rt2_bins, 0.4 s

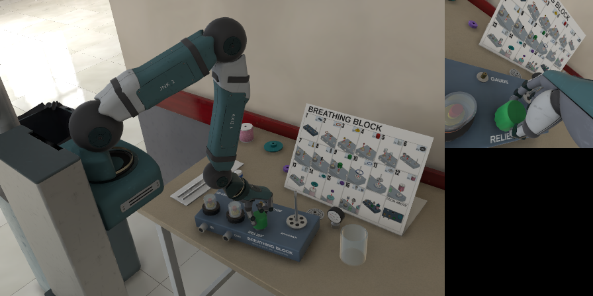R 398 -153 96, 0 0 -100, 89 -45 0, 20, tips 1 21 125, 27 68 126, 6 44 69. Base. Camera -354 -816 996, 58 61 -54, 66 -74 -12

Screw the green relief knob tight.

0 128 128 128 128 128 128 230 135 128 127 123 129 128 128 128 128 128 128 128
